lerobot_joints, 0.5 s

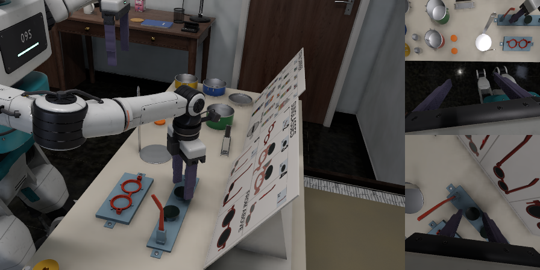R joints 85 14 -97 66 -91 81 -161, 553 -77 43, 0 0 -100, 53 -85 0, 61. L joints 112 55 -76 125 120 -108 77, 309 211 292, 0 0 -100, 0 -100 0, 128. Torso joints 330. Camera 611 -797 659, -2 85 -53, 99 7 8
{"right_j1.pos": 85.5, "right_j2.pos": 14.1, "right_j3.pos": -96.5, "right_j4.pos": 65.5, "right_j5.pos": -90.7, "right_j6.pos": 81.4, "right_j7.pos": -160.5, "right_grip.pos": 47, "left_j1.pos": 111.6, "left_j2.pos": 54.6, "left_j3.pos": -75.6, "left_j4.pos": 125.4, "left_j5.pos": 120.0, "left_j6.pos": -107.6, "left_j7.pos": 77.2, "left_grip.pos": 100, "t1.pos": 330.1}

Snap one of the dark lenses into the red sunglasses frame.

{"right_j1.pos": 84.5, "right_j2.pos": 14.4, "right_j3.pos": -97.1, "right_j4.pos": 66.2, "right_j5.pos": -91.7, "right_j6.pos": 80.1, "right_j7.pos": -156.7, "right_grip.pos": 47, "left_j1.pos": 111.6, "left_j2.pos": 54.6, "left_j3.pos": -75.6, "left_j4.pos": 125.4, "left_j5.pos": 120.0, "left_j6.pos": -107.6, "left_j7.pos": 77.2, "left_grip.pos": 100, "t1.pos": 330.1}
